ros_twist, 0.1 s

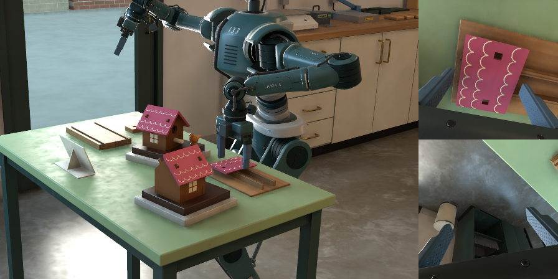R 428 -332 241, 40 -13 -91, 30 95 0, 110. L 240 404 45, 0 0 -100, -34 94 0, 99. Base. Camera 880 2028 678, -31 -90 -31, -95 32 3

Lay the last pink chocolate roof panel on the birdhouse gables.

right_twist: {linear: {x: 0.000, y: 0.000, z: 0.000}, angular: {x: 0.00, y: 0.00, z: 0.00}}
right_gripper: {position: 0.110}
left_twist: {linear: {x: 0.001, y: -0.007, z: -0.020}, angular: {x: 0.00, y: 0.00, z: 0.00}}
left_gripper: {position: 0.099}
cmd_vel: {linear: {x: 0.000, y: 0.000}, angular: {z: 0.00}}
